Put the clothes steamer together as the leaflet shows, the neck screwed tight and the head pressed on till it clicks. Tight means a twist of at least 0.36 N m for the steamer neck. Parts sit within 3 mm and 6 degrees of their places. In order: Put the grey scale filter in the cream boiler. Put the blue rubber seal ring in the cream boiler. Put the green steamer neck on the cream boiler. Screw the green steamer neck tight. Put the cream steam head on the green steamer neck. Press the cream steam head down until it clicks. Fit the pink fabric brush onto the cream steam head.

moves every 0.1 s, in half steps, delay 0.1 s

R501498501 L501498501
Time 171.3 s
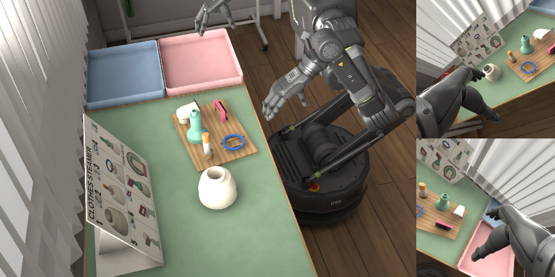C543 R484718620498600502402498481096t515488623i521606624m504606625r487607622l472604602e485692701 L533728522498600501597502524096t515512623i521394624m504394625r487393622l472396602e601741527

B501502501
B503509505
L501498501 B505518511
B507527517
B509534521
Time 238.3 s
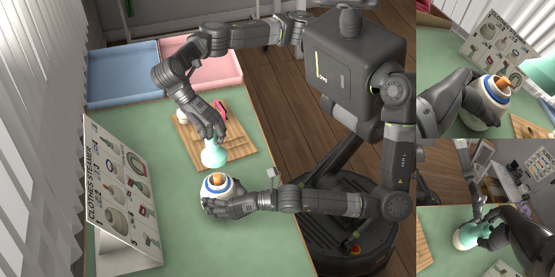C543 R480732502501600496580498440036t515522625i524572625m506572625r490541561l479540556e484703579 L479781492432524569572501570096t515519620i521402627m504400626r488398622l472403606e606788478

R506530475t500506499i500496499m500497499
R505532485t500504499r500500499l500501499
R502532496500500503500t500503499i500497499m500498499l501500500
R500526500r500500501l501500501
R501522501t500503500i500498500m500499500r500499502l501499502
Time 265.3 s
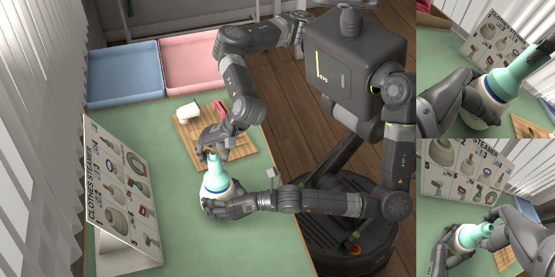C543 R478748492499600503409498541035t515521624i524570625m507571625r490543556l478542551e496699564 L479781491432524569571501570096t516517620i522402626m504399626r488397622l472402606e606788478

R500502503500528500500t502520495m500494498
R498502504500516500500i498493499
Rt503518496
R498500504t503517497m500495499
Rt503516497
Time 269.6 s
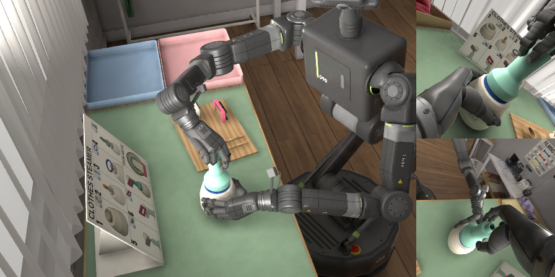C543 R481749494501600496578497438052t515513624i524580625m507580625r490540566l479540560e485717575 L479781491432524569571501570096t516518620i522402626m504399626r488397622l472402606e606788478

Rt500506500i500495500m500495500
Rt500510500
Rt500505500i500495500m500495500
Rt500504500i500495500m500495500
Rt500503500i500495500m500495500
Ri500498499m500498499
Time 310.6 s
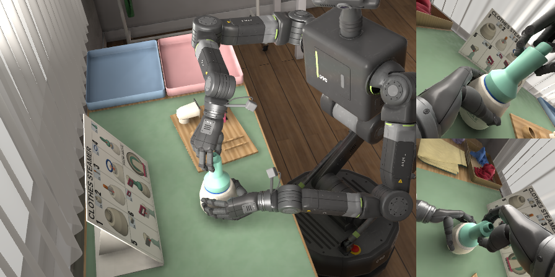C543 R479750492496600499451497413032t515524624i524572625m506569624r490540561l479539555e478706594 L479781491432524569571501570096t516517621i522401626m505398626r488397622l472402606e606788478

Rt501513497i499493499m500496499r500501497l500500498
Rt501511498i499494499m500497499l500501498
Rt501510498r499501498
Rt501511498r499501498
R501498501500504500500t501513498l500501499
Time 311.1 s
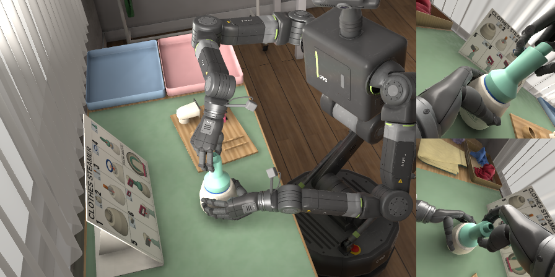C543 R479750492496600499452497413033t515523624i523573625m506569625r490541557l479540552e478706594 L479781491432524569571501570096t516517621i522401626m505398626r488397622l472402606e606788478

R501498501500510500500t501514497i500493499m500495499r500501499
R501498501501516499500t501516496i499491498m500493498r500502499l500501499
R501498501500520500500
R501496501500522500500t503514497
R501496501500520500500t504516497
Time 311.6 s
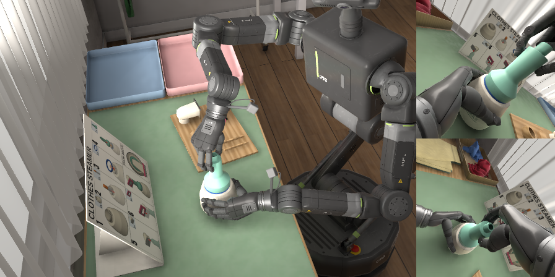C543 R479750492496600499442498419033t512523624i524572625m506569625r490543556l478542551e478705593 L479781491432524569571501570096t516517621i522401626m505398626r488397622l472402606e606788478

R500496500500518500500t506518496i499491498m500492497
R501496501500516500500t507519495i499490498m500491497
Rt508518496i499491499m500492498
Rt508517496i498492499
Rt509515497i498493499m499493498
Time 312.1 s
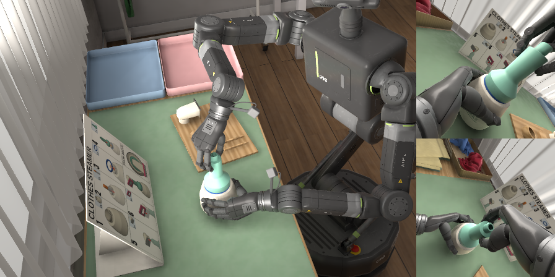C543 R479750492497600500433498426032t511524624i525571625m507569625r490543556l478542551e479704591 L479781491432524569571501570096t516517621i522401626m505398626r488397622l472402606e606788478

Rt509513497i498494498m499495498
R501498501500502500500t509510498i498495499m500496499
Rt508509499i498495499m500497499
Rt508510498
R503498500500504500500t509512498i499493499m500496499
R503498500500510500500
R503498500500518500500t509513498
R503498500500522500500t508512498
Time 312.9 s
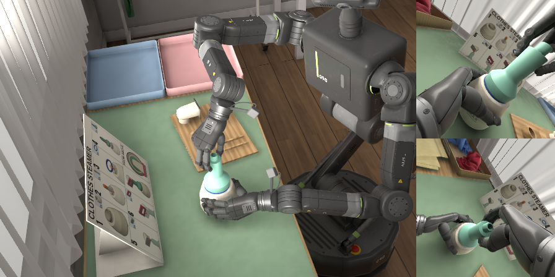C543 R479750492496600500430498428032t513523624i524572626m506568625r490543556l478542551e479704590 L479781491432524569571501570096t516517621i522401626m505398626r488397622l472402606e606788478

R504498499500522500500t507510498i498494499
R504498499500524500500t506507499m500499500
R504498499500522500500t505505499i499496499m499500500r500499501l500500501e510488482
R504500499500520500500t505504499m500501500r500499502l501499502
R504498499500516500500t505503499i500497499r500499503l501499503
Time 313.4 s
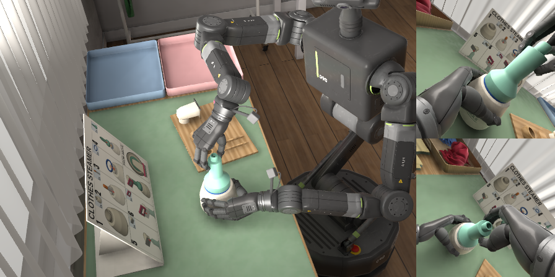C543 R478750492496600501419498441031t513524624i523572626m506567625r490543556l478542551e481702587 L479781491432524569572501570096t517517621i522401626m505398626r488397622l472402606e606788478

R504498499t506504499i500496499r500499503
Rt507509499i499494499m500498500
Rt506515497i499491498m500495498r499500500
Rt506522494i499487497m500492497r500501498l500500499
Rt506520495i499488498m500494498l500501498
Rt506518496i499489498r500501498
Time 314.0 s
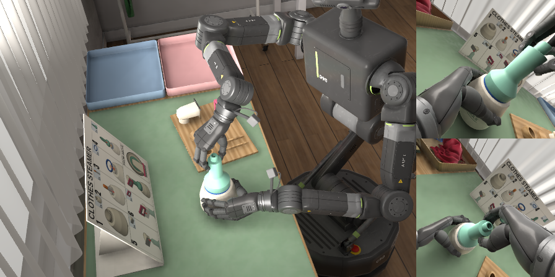C543 R478750492497600501414498448030t514524624i524572625m506567624r490542558l478541553e482701585 L479781491432524569572501570096t517517621i522401626m505398626r488397622l472402606e606788478

Rt505517496m500496499r500501498
Rt505515497i498491498m500497499l500500499
Rt505512497i499492498m500498499
Rt505511498i499493499m500499499
Rt506510498i499494499
Rt506511498i499493499
Ri499492499m500498500
Rt506513497i499491498m500497499
hold
Rt506511498i499492498m500498499
hold
Rt506513497m500498499
Ri499491498m500497499
Rt505512497i499492498
Rt502505499i500496499m500499500
Rt500499500i500501500m500501500
Rt500499500
Rt501499500i500502500m500502500
Rt501499500i500503500m500503500
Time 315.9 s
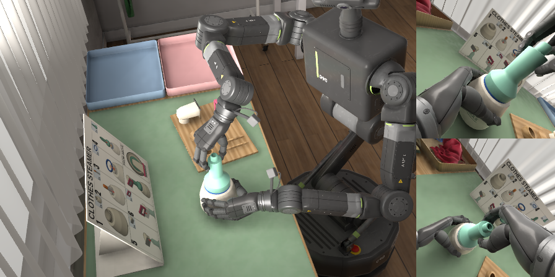C543 R478750492497600501414498448035t513521624i524573625m506568624r490543556l478541551e482701585 L479781491432524569572501570096t516517621i522401626m505398626r488397622l472402606e606788478

Rt501497500i500504500m500504500
Rt502492500i500507500m500510500r500498503l500500503
Rt502491500i500505500m500509501r500499503l500499503
Rt501495500r500498506l501498506
Rt500499500r500499504
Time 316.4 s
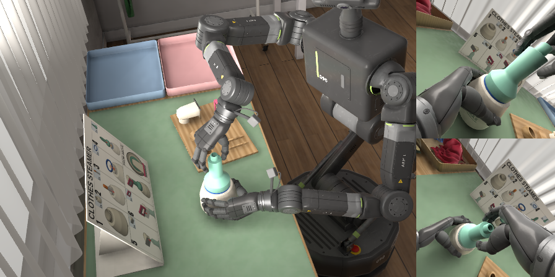C543 R479750491497600501414498448052t515513624i524580625m506579625r490542559l478541554e482701585 L479781491432524569571501570096t516517621i522401626m505398626r488397622l472402606e606788478

Rm500501500l500500503
Rt500501500r500500502l500500502
Rr500500502
Rr500500502
R501498501500490500500r500500502l501500501
R501498501500478500500
R500500503500462500500r500499501
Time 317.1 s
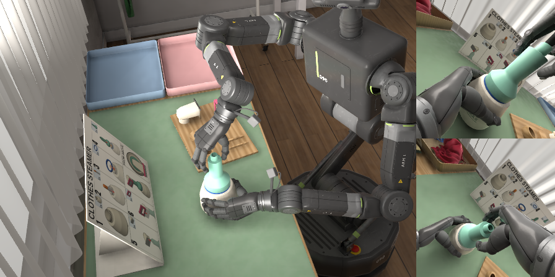C543 R479750491496600501416498447053t515513624i524581625m506580625r490541565l478539559e482701585 L479781491432524569571501570096t516517621i522401626m505398626r488397622l472402606e606788478

R500498503500446500500
R500498503499434499500
R501498501499428499500e484522535
R500498500500428500500
R500498500499432501500
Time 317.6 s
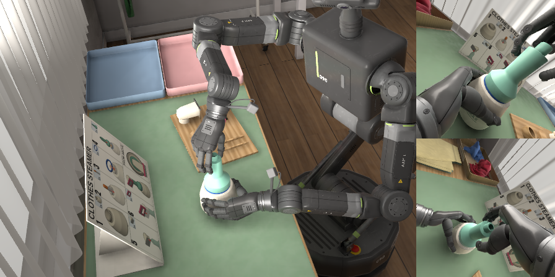C543 R480750492497600500450498414053t515513624i524581625m506580625r490540566l479539559e478706593 L479781491432524569571501570096t516517621i522401626m505398626r488397622l472402606e606788478

R501498501499442499500
R500498503499456499500
R500498503500474500500
R500498503
hold
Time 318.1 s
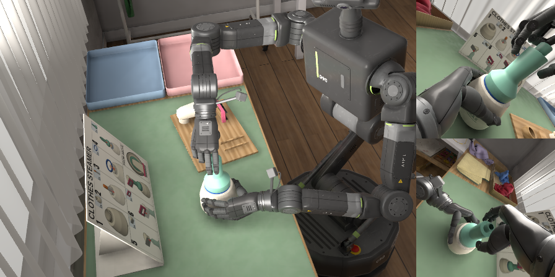C543 R480750492498600498492498400053t515513624i524581625m506580625r490540566l479539559e476712595 L479781491432524569571501570096t516517621i522401626m505398626r488397622l472402606e606788478

hold
Rt500504500i500496500m500496500
Rt500510500i500491500m500491500
Rt500503500i500499500m500499500
Rt501514498i500494499m500494499r500501499l500500499
Rt502527493i499487497m500488496r500500497l500500497
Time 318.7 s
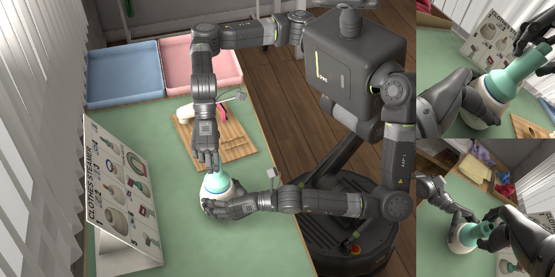C543 R480750492497600498493498400040t515520624i524575625m506574625r490540566l479539559e476712595 L479781491432524569571501570096t516517621i522401626m505398626r488397622l472402606e606788478

Rt504539485i498479495m499480493
Rr500500497
Rt504536485i498479495m499482494r500500497l501501498
Rt504535486l501501498
Rt504533487i498480495m500483494r500500497l500501498
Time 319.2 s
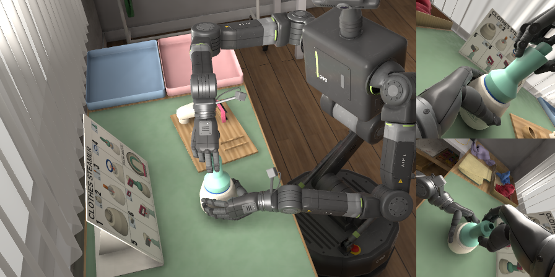C543 R480750492497600498493498400032t515526624i524573625m506571624r490540562l479540556e476712595 L479781491432524569571501570096t516517621i522401626m505398626r488397622l472402606e606788478

Rt503526491i498485496m500488496l500500498
Rt502518495i498489498m500492498r500501497l500500498
Rt501512497i498492499m500495499l500500498
Rt501510498i499493499m500496499r499501498l500501498
R501498501499502501500t501510498i499493499r499501498
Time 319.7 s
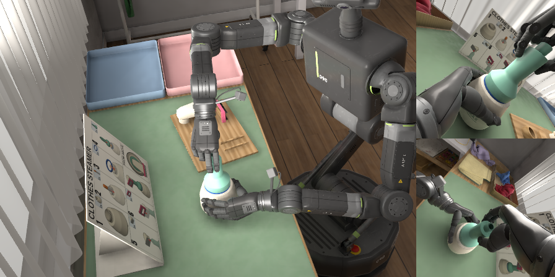C543 R480750492497600498493498400033t515524624i524573625m506571625r491541558l479541552e476712595 L479781491432524569571501570096t516517621i522401626m505398626r488397622l472402606e606788478

R501498501500512500500l500501499
R501498501500526500500t502515496i499492498m500494498r500502499
R501498501500544500500t502517496i499491498m500493498
R500498503500556500500t504521494i499490497m500491497e507464496
R499498501500564500500t507524493i498488497m500489496
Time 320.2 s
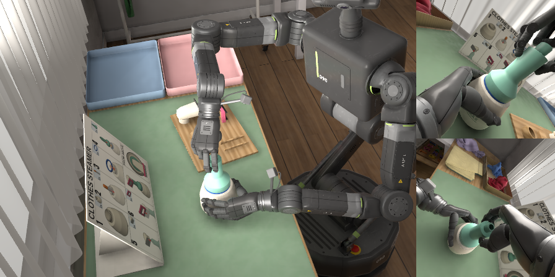C543 R480750492497600499471498404033t511524624i525572625m506571625r490543556l478542551e476710595 L479781491432524569571501570096t516517621i522401626m505398626r488397622l472402606e606788478

R500496500500568500500t509524493i497487497
R503496500500570500500t510525493i497485497m500490497
R504496499500570500500t511523493i497486497m500492498
R506496497500570500500t513520494i498487497m500495499
R509498497500562500500t513514496i498490498m500500501e527478450
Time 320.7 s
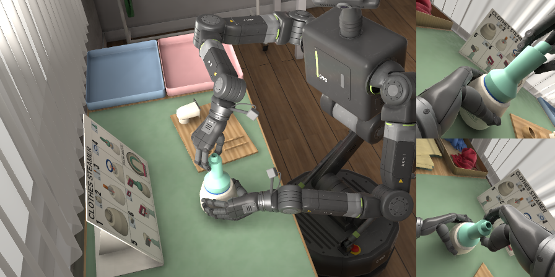C543 R478750492497600501422498437024t510529623i524572625m506564623r490543556l478542551e480702590 L479781491432524569571501570096t517517621i522401626m505398626r488397622l472402606e606788478

R509498497500536500500t512507499i499492499m500505502e519484465
R509498497500514500500t509500501i499494499m500504501e509496483
R506500497t507497501i499496499m500503500e503502492
Rt506496501i500498499m500502500r500500501l500500501
Rt505496501i500499500m500502501r500499502l501499502
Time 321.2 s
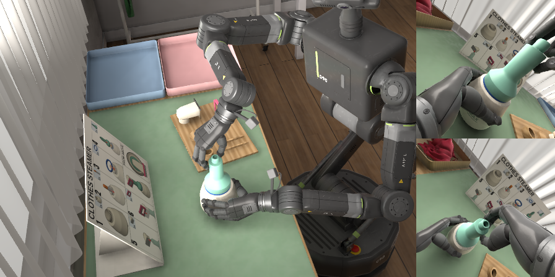C543 R478750492496600501410497457024t512530623i523570625m506567624r490543556l478542551e483699584 L479781490432524569571501570096t518517621i521401626m505398626r488397622l472402606e606788477

Rt505500501i500498500r500499503l501499503 Lt495486503i500513503
Rt505506499i500495499m500499499
Rt506513497i500492498m500496498r499500500l501500500
Rt505512498r500501498l500500498
Rt505512498
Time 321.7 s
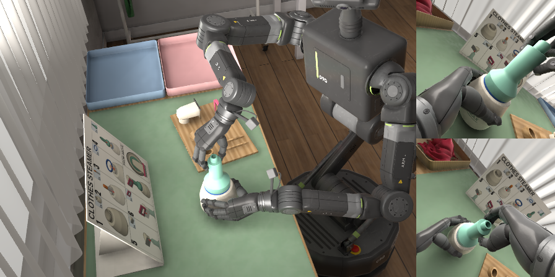C543 R478750492497600501410497457030t514525624i523572625m506567624r490542559l479541554e483699583 L479781491432524569571501570096t518517621i522400626m505398626r488397622l472402606e606788478

Rt505512497i499491498m500498500 Lt494486503
Rt502505499i500496499m500499500
Rt500499500i500499500m500501500r500499501l500500501
Rt500499500i500501500m500502500
Rt501498500i500502500m500503500
Rt502499500i500503500m500503500
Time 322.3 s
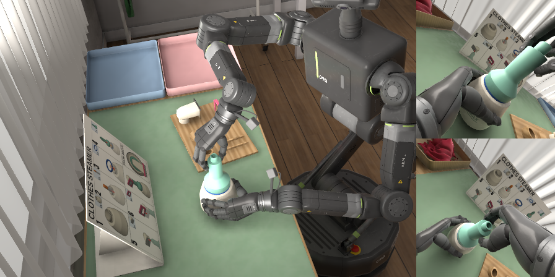C543 R478750492497600501410497457032t512523624i523573625m506567623r490542558l478541553e483699583 L479781491432524569571500570096t517517621i522400626m505398626r488397622l472402606e606788478

Rt502498500i500504500m500503500
Rt503491500i500508500m500512501r500500502l500500502
Rt504484499i500513500m500518501r500500504
Rt503479499i500517500m500520501l501498503
Rt501481500i500518500m500518501r500500503l501498503
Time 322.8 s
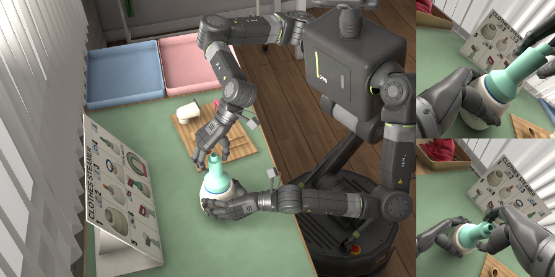C543 R479750491497600501410498456060t515510624i523586625m506583624r490542561l478541555e483699583 L479781491432524569571501570096t516518621i522400626m505398626r488397622l472402606e606789478

Rt500486501i500515500m500515501l501499504
Ri500507500r500500502
Ri500501500r500500502l500500502
R500498503i500498500
Rr500499501 Lt497486503
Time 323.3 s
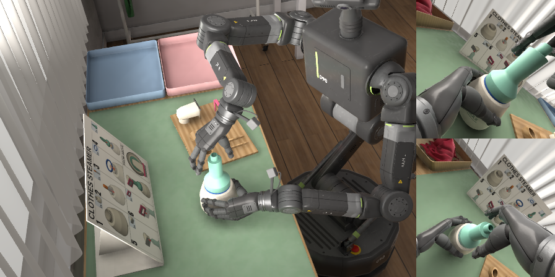C543 R479750491497600501410498456094t515492624i523602626m506601626r490542564l479539559e483699583 L479781491432524569571501570096t516518621i522400626m505398626r488397622l472402606e606789478

hold
Rr500499501
hold
R500498503499496499500
R500498503496492496500
R500498503493488493500
R497498503493486490500
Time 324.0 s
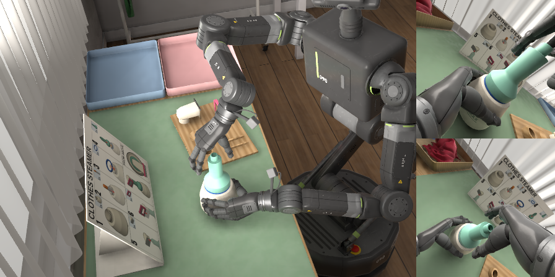C543 R479750491498600500411498454094t515492624i523601625m506601626r490540566l479539559e483700584 L479781491432524569571501570096t516518621i522400626m505398626r488397622l472402606e606789478

R497500503493484490500
R497500503492482488500
R498500504488478487500
R497500506488476487500
R497504506489476486500 Lt498486503i498514503
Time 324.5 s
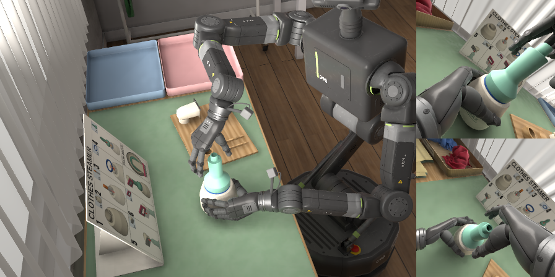C543 R479750491508599493419503441094t515492624i523601625m506601626r490540566l479539559e479704591 L479781491432524569571501570096t516518621i522400626m505398626r488397622l472402606e606789478

R496504504488476484500
R496506504488474484500
R497508506488474484500
R498508504488474484500
R497510503485474484500
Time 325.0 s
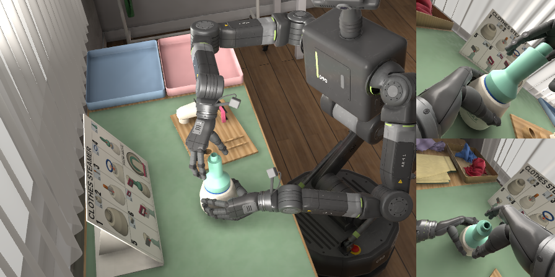C543 R478751492523596487435506424094t515492624i523601625m506601626r490540566l479539559e475713598 L479781491431524569571501570096t516518621i522400626m505399626r488397622l472402606e606789478

R496512501485474484500
R497514503488476484500e498536510
R499514501489478486500
R499514501490478487500
R499516501490480487500
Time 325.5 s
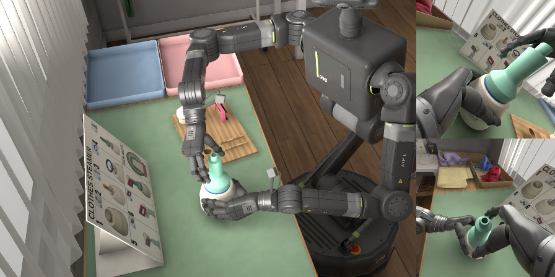C543 R478754492538591484453504412094t515492624i523601625m506601626r490540566l479539559e474722602 L479781491432524569571501570096t516518621i522400626m505399626r488397622l472402606e606788478

R499514501490482490500
R501514501492484491500
R501510501493486493500
R501506501494492494500
hold
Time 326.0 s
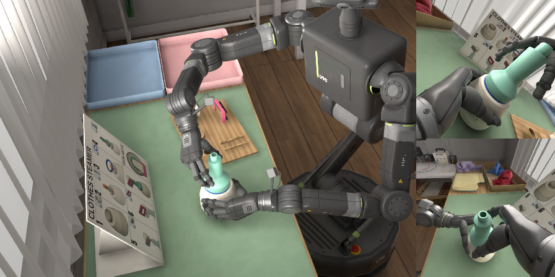C543 R479758492550585484469501405094t515492624i523601625m506601626r490540566l479539559e475731600 L479781491431524569571501570096t516518621i522400626m505399626r488397622l472402606e606788478

hold
R499498501500500500500
hold
hold
R501500501
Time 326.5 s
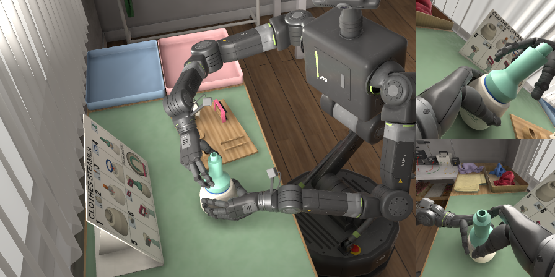C543 R478759492551584484470500404094t515492624i523601625m506601626r490540566l479539559e475732600 L479781491431524569571501570096t516518621i522400626m505399626r488397622l472402606e606788478

R501506501
R503510500
R503514500
R501516501
R501518501
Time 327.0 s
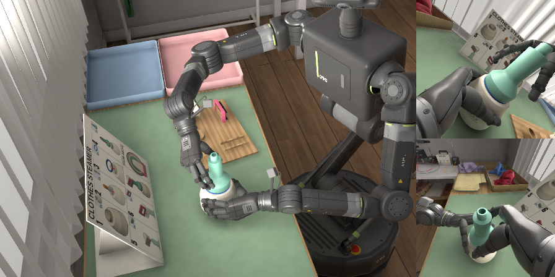C543 R478760492551584484470500404094t515492624i523601625m506601626r490540566l479539559e475733600 L479781491431524569571501570096t516518621i522400626m505399626r488397622l472402606e606788478

R501520501
R503520500
R503518500
R501516499
R501514499
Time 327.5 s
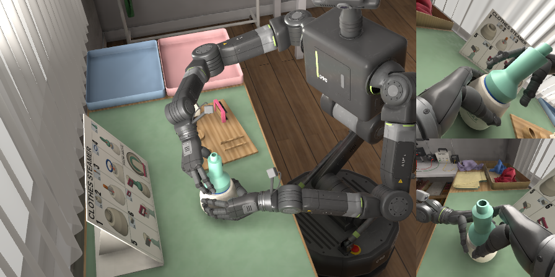C543 R479766492551584484470500404094t515492624i523601625m506601626r490540566l479539559e476736600 L479781491431524569571501570096t516518621i522400626m505399626r488397622l472402606e606788478

R503510500
hold
R501500501
hold
hold
hold
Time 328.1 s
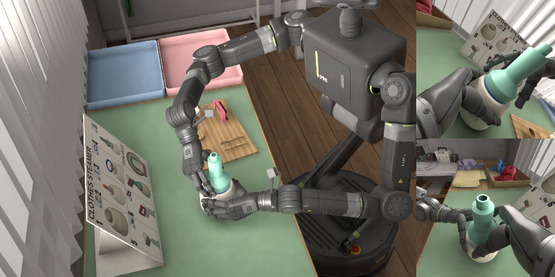C543 R479768492551584484470500404094t515492624i523601625m506601626r490540566l479539559e476737599 L479781491431524569571501570096t516518621i522400626m505399626r488397622l472402606e606788478

Rt500505500i500494500m500495500
Rt500511500i500488500m500490500
Rt500507501i500495501m500499500
Rt500510501i500495501m500495500r500500499l500500499
Rt499500500i500498500m500498500r500500501l500500501
Rt499497499i500498499m500496499
